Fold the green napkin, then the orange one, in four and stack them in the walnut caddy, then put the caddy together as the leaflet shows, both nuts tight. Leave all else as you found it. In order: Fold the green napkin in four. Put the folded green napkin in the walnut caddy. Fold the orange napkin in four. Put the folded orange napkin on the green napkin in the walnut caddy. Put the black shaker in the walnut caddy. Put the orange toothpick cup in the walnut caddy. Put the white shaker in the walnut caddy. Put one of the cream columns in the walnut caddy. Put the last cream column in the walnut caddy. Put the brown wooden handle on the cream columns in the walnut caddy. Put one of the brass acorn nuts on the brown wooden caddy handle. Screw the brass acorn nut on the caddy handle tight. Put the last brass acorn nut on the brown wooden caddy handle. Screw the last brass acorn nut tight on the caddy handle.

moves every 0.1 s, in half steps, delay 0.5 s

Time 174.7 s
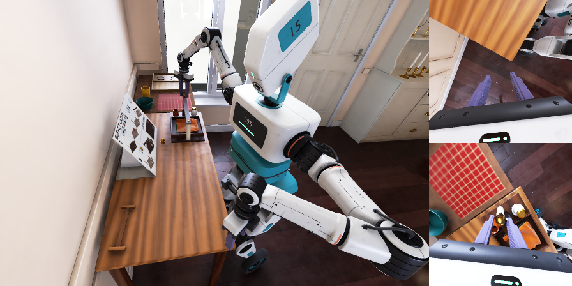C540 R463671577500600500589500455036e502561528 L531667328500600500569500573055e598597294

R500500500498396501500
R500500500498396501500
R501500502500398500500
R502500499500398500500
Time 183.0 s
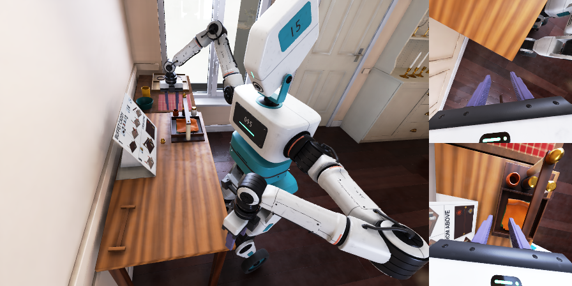C540 R449670528500600500595500532045e508556526 L531666328500600500569500573055e598597294

R482576438498442501500
R489584461498464501500
R493568483498484501500
R499542496
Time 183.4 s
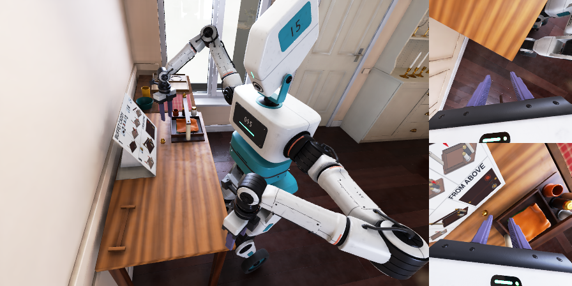C540 R443675508500600500553500585045e500562526 L531667328500600500569500573055e598597294

R500518500
R500504500
hold
hold
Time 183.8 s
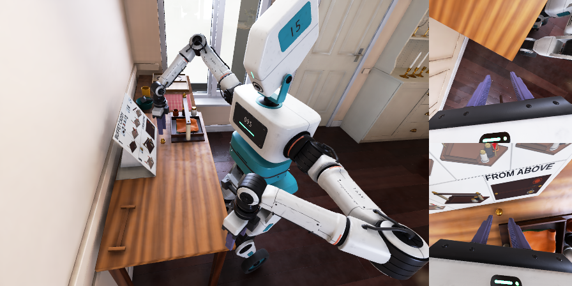C540 R440689494500600500510500600045e487572524 L531667328500600500569500573055e598597294

R500514500
R500528500
R498540501
R498544501
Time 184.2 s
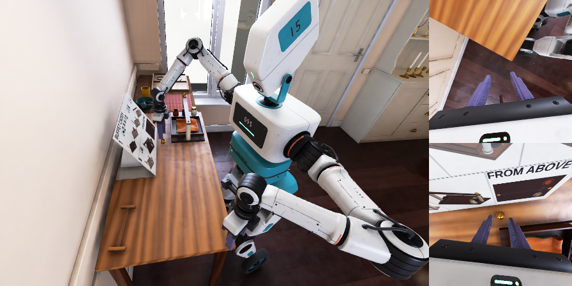C540 R439695494500600500508500600045e484575524 L531667328500600500569500573055e598597294

R500540500
R500532500
hold
R500504500
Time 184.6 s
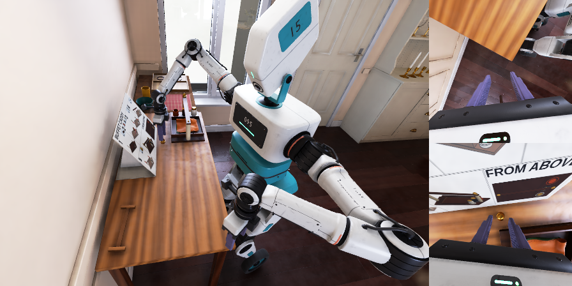C540 R439699493500600500508500600045e483577523 L531667328500600500569500573055e598597294

hold
R500500500500500500460
R500500500500500500460
R500500500500500500460
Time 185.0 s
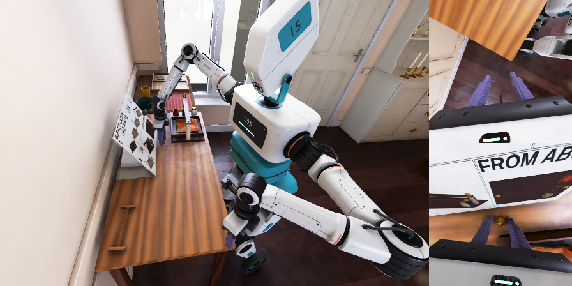C540 R439707494500600500508500600045e479582522 L531667328500600500569500573055e598597294

hold
R500500500500500500474
hold
hold
hold
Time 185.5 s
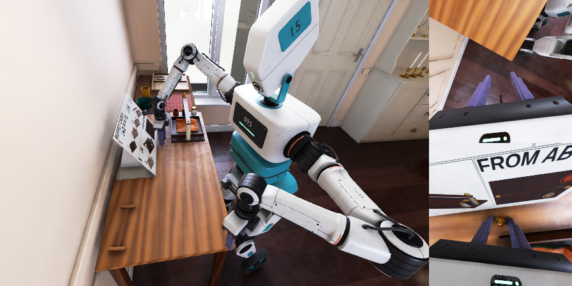C540 R439707494500600500508500600045e478582522 L531667328500600500569500573055e598597294

R500480500
R500456500500498500500
R504430500500492500500
R514412503502482499500
R529406508502460499500
R546412512502440499500
R555430514499426498500
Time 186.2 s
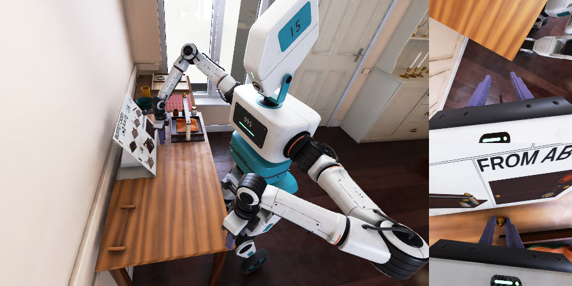C540 R439706494500600500508500600026e479581522 L531667328500600500569500573055e598597294

R560446515501420497500e570474528
R562454514501418497500e567476521
R560454515501418497500
R560454515501418497500
